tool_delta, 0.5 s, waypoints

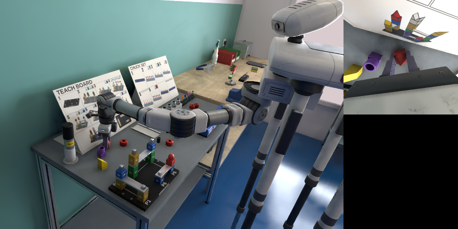R -225 679 928, 0 100 0, 1 0 100, 28. Base. Camera 1579, 6 47 88, 99 -12 0

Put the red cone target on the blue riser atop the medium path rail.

R500500471499501500472 B500500500
